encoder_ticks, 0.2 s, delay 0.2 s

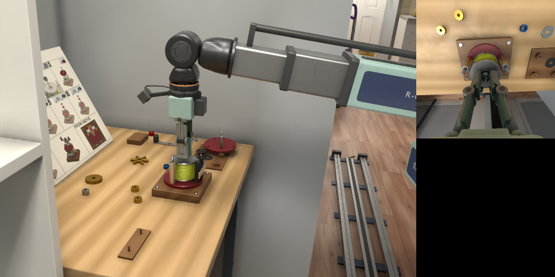R joints 1 97 98 85 0 -98 7, 684 -11 95, -2 0 -100, -14 -99 1, 15. Torso joints 620. Base. Camera 557 847 466, 8 -93 -36, -99 -10 4
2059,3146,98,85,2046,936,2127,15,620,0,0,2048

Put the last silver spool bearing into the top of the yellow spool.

2059,3142,98,85,2047,940,2126,9,620,0,0,2048
